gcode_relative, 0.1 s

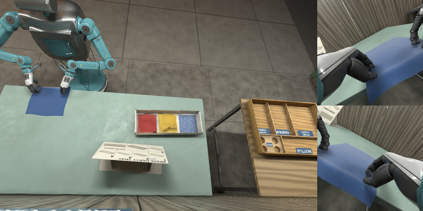R 470 -123 819, 27 31 -91, 96 -1 28, 13, tips 15 33 124, 21 61 126, 4 61 125. L 470 57 819, 26 -31 -91, -96 0 -28, 14, tips 15 -31 124, 21 -61 126, 4 -61 125. Base. Camera 1133 638 2076, -42 11 -90, 0 99 13

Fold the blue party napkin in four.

T1 G91 G1 X0.0 Y0.0 Z0.0 A0.0 B0.0 C0.0 S17.9
T2 G91 G1 X0.0 Y0.0 Z0.0 A0.0 B0.0 C0.0 S15.8
